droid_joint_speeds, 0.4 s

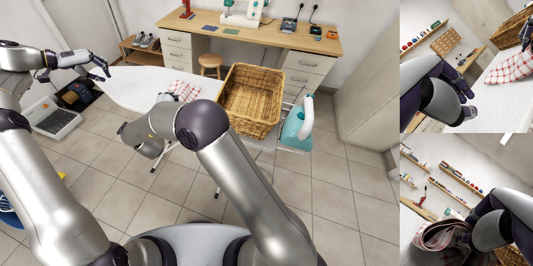R joints -52 62 88 65 -81 -47, 572 121 962, 78 -17 -60, 59 -12 80, 0, tips 19 43 138, 23 61 139, 6 58 139, -12 55 134. L joints 31 44 48 -132 -78 78, 639 388 1045, 30 -34 -89, -47 75 -45, 12, tips 17 -37 137, 24 -66 138, 5 -66 138, -13 -67 134. Camera 44 0 1436, 61 0 -79, -1 -100 0

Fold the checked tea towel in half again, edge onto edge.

[-0.02, 0.26, 0.05, -0.19, -0.37, 0.27, 1.00, 0.000, 0.000, 0.000, 0.000, 0.000, 0.000, 0.000, 0.000, 0.000, 0.000, 0.000, 0.000, 0.00, 0.00, 0.00, 0.00, 0.00, 0.00, 0.89, 0.000, 0.000, 0.000, 0.000, 0.000, 0.000, 0.000, 0.000, 0.000, 0.000, 0.000, 0.000]
